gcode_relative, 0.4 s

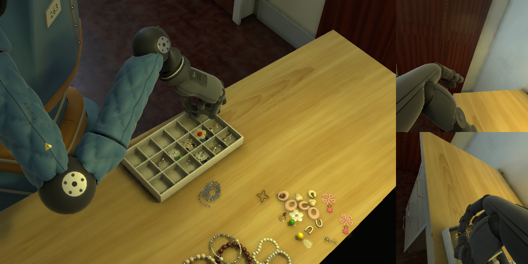R 478 -110 26, 0 0 -100, 100 9 0, 0, tips 17 35 108, 24 53 109, 6 44 66, -13 41 59. L 523 139 275, 57 -53 -63, -70 -72 -2, 96, tips 17 13 122, 29 -106 124, 6 -107 125, -18 -107 121. Camera 530 -858 866, -5 63 -77, 99 13 4

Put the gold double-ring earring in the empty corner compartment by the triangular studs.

T1 G91 G1 X0.0 Y0.0 Z0.0 A0.0 B0.0 C0.0 S6.3
T1 M100 (thumb) -0.5 -4.5 0.5
T1 M100 (index) 1.1 7.0 0.4
T1 M100 (middle) 0.0 -0.1 5.2
T1 M100 (ring) 0.2 -0.5 4.7
